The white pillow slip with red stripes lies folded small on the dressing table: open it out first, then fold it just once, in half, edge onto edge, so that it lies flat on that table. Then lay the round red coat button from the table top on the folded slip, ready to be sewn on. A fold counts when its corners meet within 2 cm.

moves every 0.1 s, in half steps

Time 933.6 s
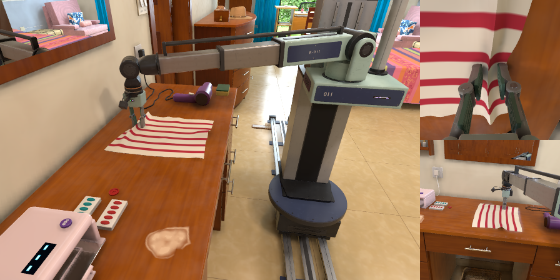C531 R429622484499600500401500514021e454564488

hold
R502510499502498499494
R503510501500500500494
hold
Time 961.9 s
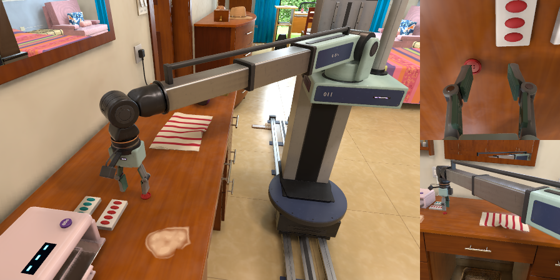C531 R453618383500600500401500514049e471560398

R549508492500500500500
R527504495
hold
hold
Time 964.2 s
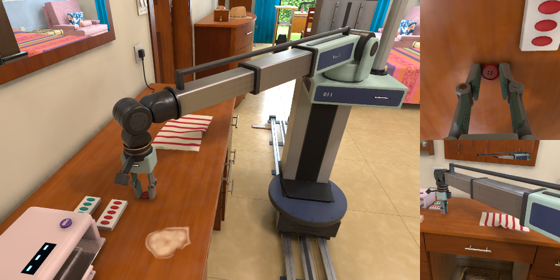C531 R459620382500600500401500513026e478562397

R506400529
R512412563
R521440597
R527470622
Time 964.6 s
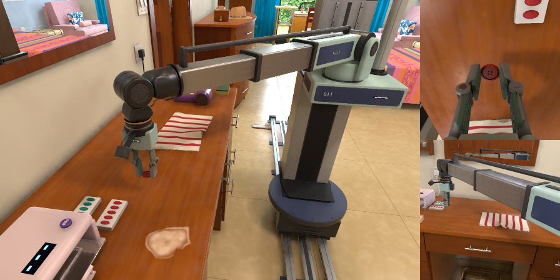C531 R460606390500600500401500513026e480550405

R530488634
R530496638
R528498639
R528500639
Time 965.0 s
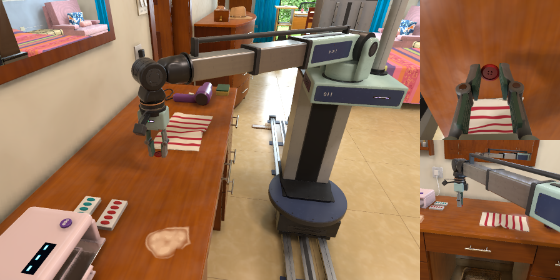C531 R465605411500600500401500513026e486549425

R530500638
R531500640
R531500640
R531500640
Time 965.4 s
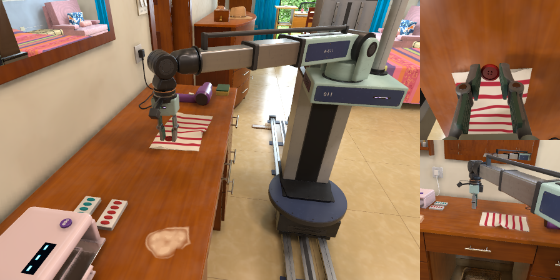C531 R469605433500600500401500513026e491549445

R531500640
R530500638
R529500637
R527500626
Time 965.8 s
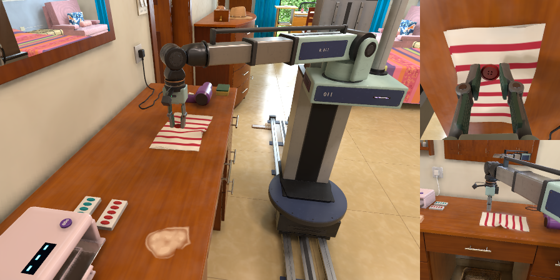C531 R474605455500600500401500513026e497549465

R524500612
R519500585
R512500558
R508500533
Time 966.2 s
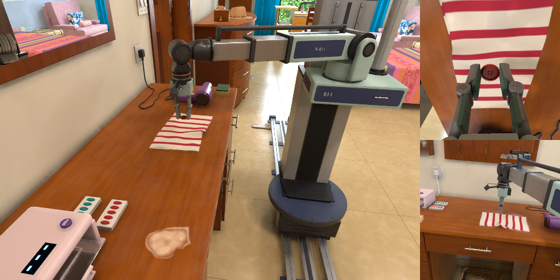C531 R477605471500600500401500513026e501549478

hold
hold
hold
hold
R508510516
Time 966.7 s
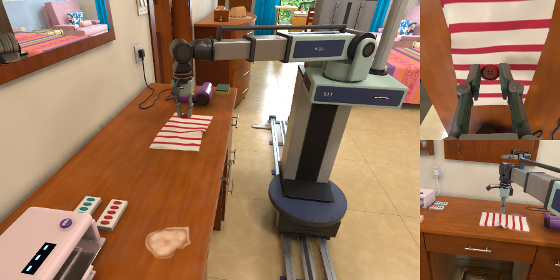C531 R477605473500600500401500513026e501549480

R517522536
R531538566
R540552581
R536564572
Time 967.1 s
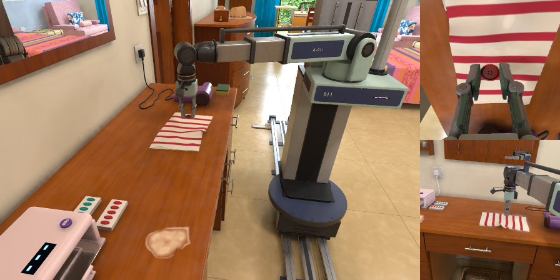C531 R481610480500600500401500513026e505553487

R525570548
R512562523
R503548510
R502530503
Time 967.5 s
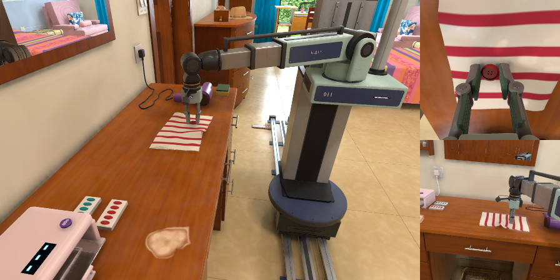C531 R484620487500600500401500513026e508561492

hold
hold
R500500500
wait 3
R500502500
hold
R500504500
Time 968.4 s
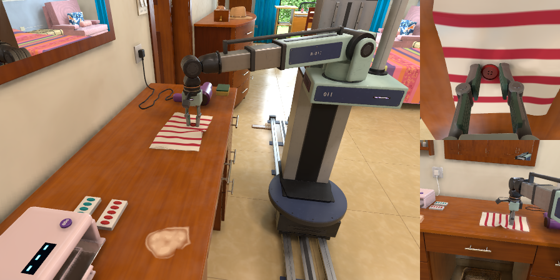C531 R484622487500600500401500513026e508563492

R499502503500498500500
R498502508500494500500
R497502514500490500500
R495504519500488500500
R496504516500490500500
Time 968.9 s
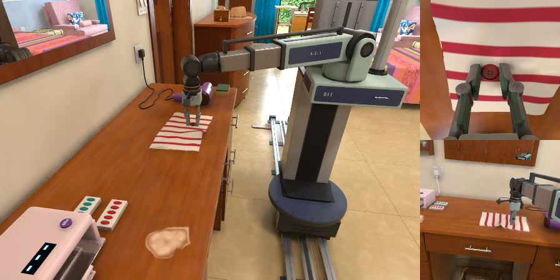C531 R484622488500600500400500509026e508563494

hold
hold
hold
hold
R499484503500506500500
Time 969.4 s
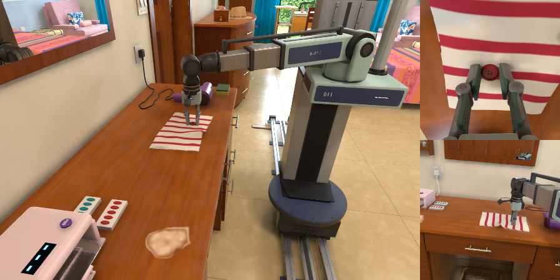C531 R483622490500600500400500506026e508563495

R501464497500510500500
R506448468500514500500
R512446434500514500500
R517460401
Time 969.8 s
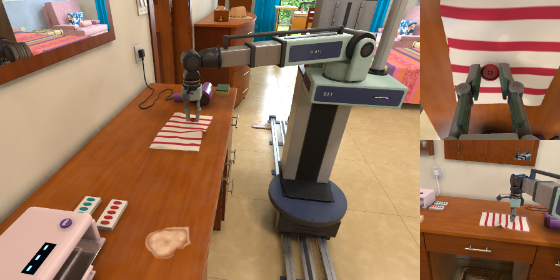C531 R484615486500600500401500512026e508558492

R519476385
R520498394
R516516415
R510528447
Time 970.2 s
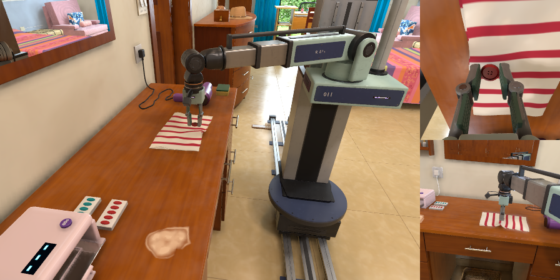C531 R487613470500600501401500514026e511556478

R505532474
R501532490
R501530497
R500528500
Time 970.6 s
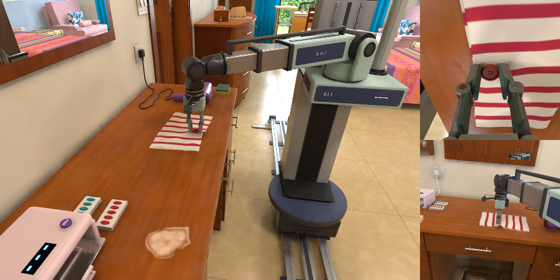C531 R488618466500600500401500514026e511560475

R500524500
R500516500
hold
hold
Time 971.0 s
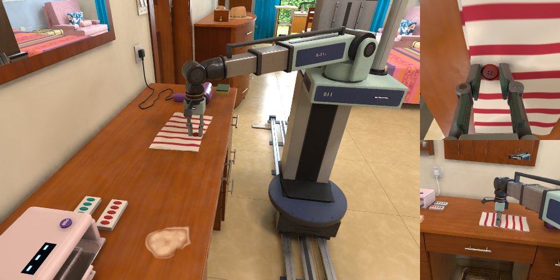C531 R488621466500600500401500514026e511563475

hold
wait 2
R500484500
R497468502
R478456518
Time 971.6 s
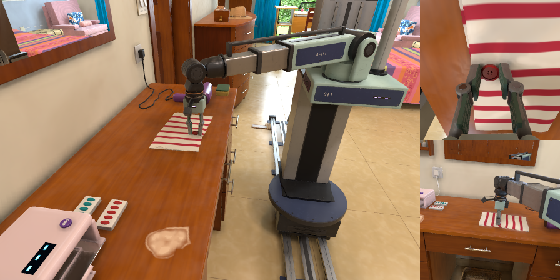C531 R488620466500600500401500514026e511561475

R456456536
R440470548
R437486550
R448500541
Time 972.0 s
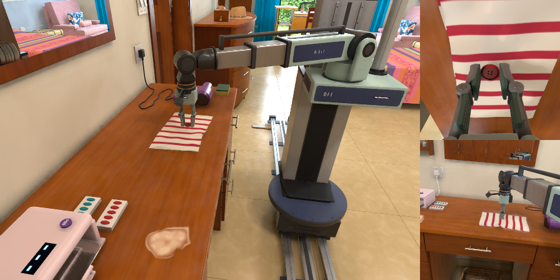C531 R479614473500600500401500514026e504556480

R462504530
hold
hold
hold
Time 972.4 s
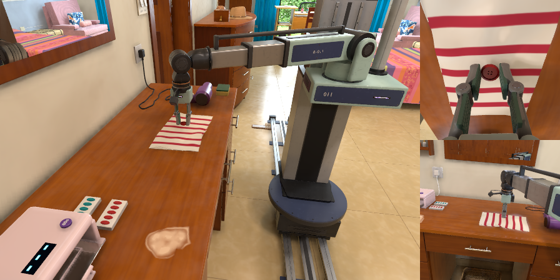C531 R475614476500600500401500514026e499557483

hold
R494512501
R489522502
R488532503
R489532502
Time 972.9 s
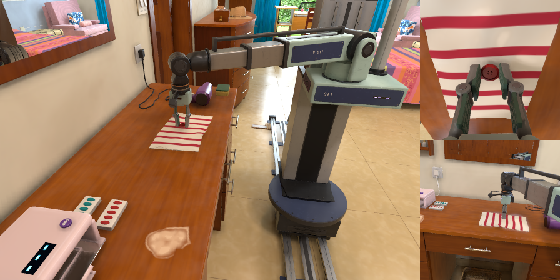C531 R474617476500600500401500514026e498559483

R494528501
R496524500
R498516501
hold
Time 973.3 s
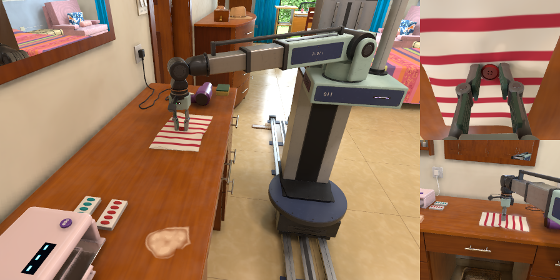C531 R473621476500600500401500514026e497563483

hold
hold
R500502500500498500516
hold
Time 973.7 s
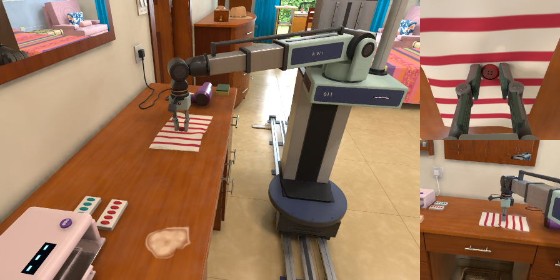C531 R473622476500600500401500514030e497563483

hold
R500496500500502500506
R500480500
R501458497500502500503
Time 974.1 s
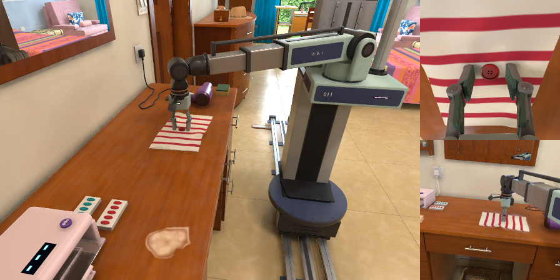C531 R473620476500600500401500514046e497563483

R500426488
R499404475500500500508
R497396448
R497404422500500500506
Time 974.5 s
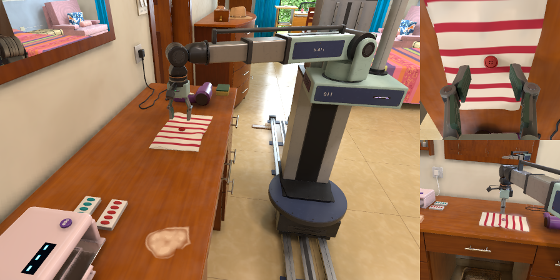C531 R473606472500600500401500515058e497551481

R495418400
R495426388500500500507
R494430382
R496432381500500500506
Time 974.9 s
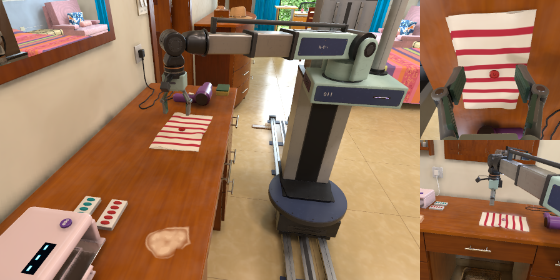C531 R472594455500600500401500515071e496540466

R494432382
R495434384499500498504
R494440394
R495446407
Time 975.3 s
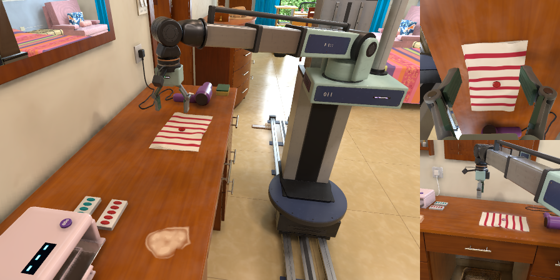C531 R472584437500600500401500515079e494531450

R497460429
R499472452
R500484472
hold
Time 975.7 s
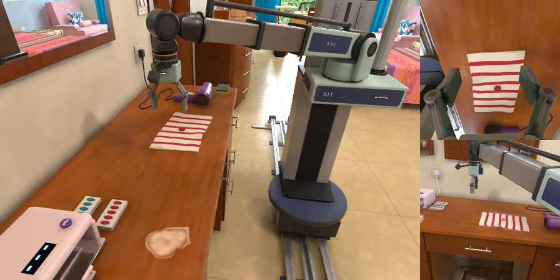C531 R471579429500600500401500515079e493526441

R500498496
hold
hold
hold
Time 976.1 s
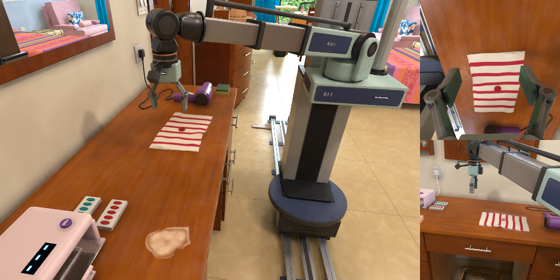C531 R471579429501600500401501515079e493526441

hold
hold
hold
hold
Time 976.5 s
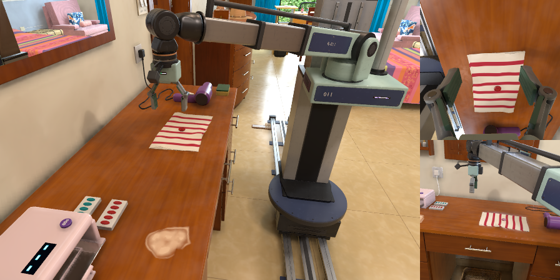C531 R471579429500600500401501515079e493526441

done
